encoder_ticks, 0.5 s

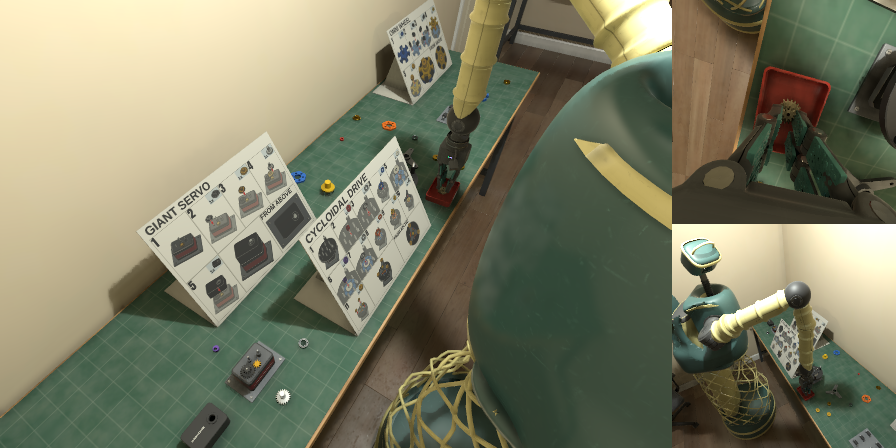R joints 121 10 -6 121 -36 0 90, 560 -326 42, 0 0 -100, 92 40 0, 16. Torso joints 735. Base. Camera 0 493 880, 55 -38 -74, -58 -81 -1
3423,2164,1976,3422,1644,2053,3075,16,735,0,0,2048

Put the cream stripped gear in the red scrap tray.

3419,2162,1976,3420,1645,2056,3074,0,735,0,0,2048
